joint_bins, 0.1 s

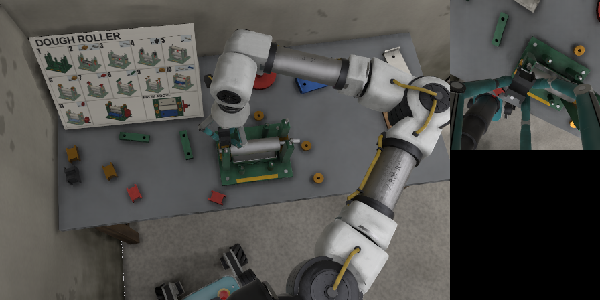R joints 92 65 -88 114 -88 91 -20, 430 -244 188, 0 3 -100, -36 -93 -3, 27, tips 0 -28 200, 14 8 199, -13 9 199. Torso joints 372. Base. Camera 108 -70 1179, 28 -14 -95, -46 -89 0

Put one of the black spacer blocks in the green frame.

127 128 128 128 127 127 128 18 128 128 128 128 128 128 128 128 128 128 128 128 128
